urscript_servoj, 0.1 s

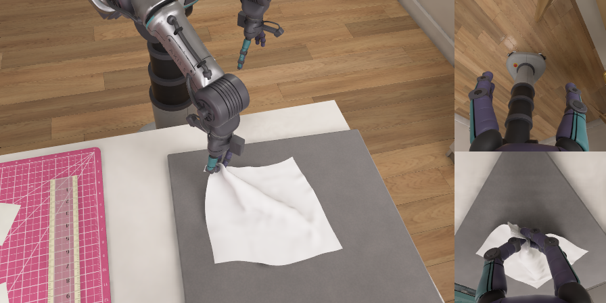R joints 134 24 -7 71 -13 -59 -106, 388 -346 926, 0 0 -100, 0 100 0, 0, tips 0 -9 94, 8 -6 94, -8 1 92. L joints 113 6 71 102 110 70 -1, 275 -24 903, 0 0 -100, 0 -100 0, 83, tips 0 50 96, 8 -49 97, -8 -49 97. Torso joints 274. Camera 583 -679 1510, -28 51 -82, 85 52 3
servoj([2.3384, 0.4246, -0.1176, 1.2473, -0.2346, -1.0381, -1.8438]) # right
rq_move(255) # right
set_thumb([0.000, -0.009, 0.094]) # right
set_index([0.008, -0.006, 0.094]) # right
set_middle([-0.008, 0.001, 0.092]) # right
servoj([1.9652, 0.1134, 1.2382, 1.7885, 1.9138, 1.2275, -0.0216]) # left
rq_move(0) # left
set_thumb([0.000, 0.050, 0.096]) # left
set_index([0.008, -0.049, 0.097]) # left
set_middle([-0.008, -0.049, 0.097]) # left
set_torso([0.274])

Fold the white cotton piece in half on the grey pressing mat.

servoj([2.3668, 0.4358, -0.1373, 1.3388, -0.2494, -0.9696, -1.8379]) # right
set_thumb([0.000, 0.004, 0.086]) # right
set_index([0.008, -0.017, 0.087]) # right
set_middle([-0.008, -0.002, 0.091]) # right
